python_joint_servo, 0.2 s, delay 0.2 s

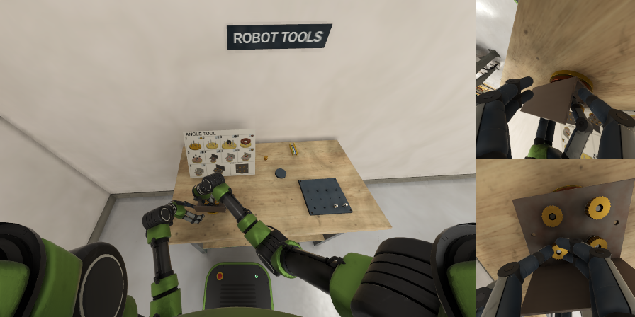R joints -42 17 81 28 -69 134, 454 176 69, 0 0 -100, -9 -100 0, 5, tips 0 -10 142, 12 9 144, -12 14 146. L joints 21 -23 121 20 -64 -148, 393 210 86, 17 -61 -77, 76 58 -29, 69, tips 0 44 145, 12 -42 146, -12 -42 146. Torso joints 708. Base. Head 0 52. Camera 108 2 887, 62 0 -78, 0 -100 0
right.servo_j([-0.728, 0.298, 1.416, 0.486, -1.208, 2.336])
right.gripper.move(0.005)
right.move_thumb(0.000, -0.010, 0.142)
right.move_index(0.012, 0.009, 0.144)
right.move_middle(-0.012, 0.014, 0.146)
left.servo_j([0.361, -0.397, 2.111, 0.343, -1.124, -2.588])
left.gripper.move(0.069)
left.move_thumb(0.000, 0.044, 0.145)
left.move_index(0.012, -0.042, 0.146)
left.move_middle(-0.012, -0.042, 0.146)
torso.move(0.708)
base.move(0.000, 0.000, 0.000)
head.move(0.001, 0.901)

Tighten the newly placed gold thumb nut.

right.servo_j([-0.738, 0.277, 1.442, 0.428, -1.154, 2.459])
right.gripper.move(0.000)
right.move_thumb(0.000, 0.017, 0.126)
right.move_index(0.012, -0.009, 0.134)
right.move_middle(-0.012, -0.012, 0.133)
left.servo_j([0.362, -0.397, 2.112, 0.343, -1.124, -2.588])
left.move_thumb(0.000, 0.043, 0.146)
left.move_index(0.012, -0.043, 0.147)
left.move_middle(-0.012, -0.043, 0.147)
head.move(-0.001, 0.901)
